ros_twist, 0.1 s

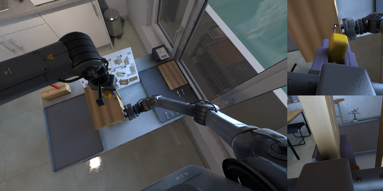R 389 89 191, 2 100 -1, 100 -2 0, 20. L 456 39 436, 0 0 -100, -44 -90 0, 26. Base. Camera 209 -21 963, 30 -13 -94, -40 -92 0

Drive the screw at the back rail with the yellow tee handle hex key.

right_twist: {linear: {x: 0.000, y: 0.000, z: 0.000}, angular: {x: 0.00, y: 0.00, z: 0.00}}
right_gripper: {position: 0.000}
left_twist: {linear: {x: 0.008, y: 0.002, z: -0.001}, angular: {x: 0.00, y: 0.00, z: -0.03}}
left_gripper: {position: 0.000}
cmd_vel: {linear: {x: 0.000, y: 0.000}, angular: {z: 0.00}}
